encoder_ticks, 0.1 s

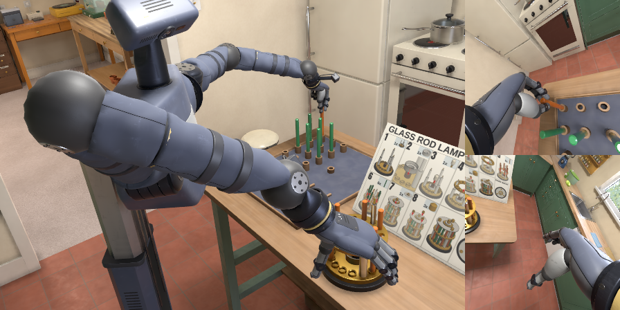R joints 6 135 -21 133 85 -23 50, 414 -372 340, 0 0 -100, 100 0 0, 96, tips 15 -12 123, 21 106 124, 4 106 125, -13 107 122, -28 104 102. L joints 77 74 -97 63 -120 50 -114, 526 698 157, 0 0 -100, -51 -86 0, 5, tips 15 -35 125, 24 -55 125, 6 -57 126, -10 -40 58, -21 -41 53. Torso joints 782. Base. Camera 287 -917 892, -8 87 -49, 99 3 -11
2119,3579,1805,3559,3019,1790,2618,96,15,-12,123,21,106,124,4,106,125,-13,107,122,-28,104,102,2920,2889,942,2765,686,2614,756,5,15,-35,125,24,-55,125,6,-57,126,-10,-40,58,-21,-41,53,782,0,0,2048

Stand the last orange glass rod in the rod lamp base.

2119,3579,1805,3559,3019,1790,2618,96,15,-12,123,21,106,124,4,106,125,-13,107,122,-28,104,102,2942,2904,954,2784,685,2642,740,0,16,-47,122,23,-50,124,5,-50,123,-10,-41,57,-21,-42,51,782,0,0,2048
